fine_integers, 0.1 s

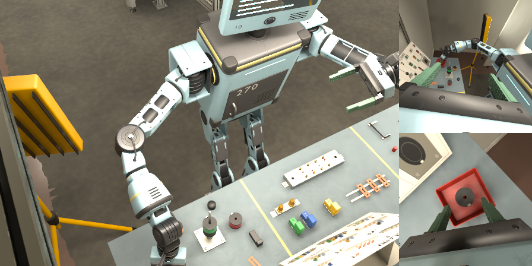R 538 -594 74, 34 -20 -92, -49 -87 0, 70. L 442 25 572, -25 -91 -34, -96 27 -1, 110. Base. Camera 918 -649 1376, -54 25 -80, 45 89 -2
53759,-59385,7424,28811,-7465,5941,7015,44229,2469,57190,12159,-16141,8667,11000,0,0,0

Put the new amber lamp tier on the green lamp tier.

50090,-57348,9328,28590,-8067,5759,7015,44179,2479,57211,12166,-16143,8670,11000,-17,-21,0
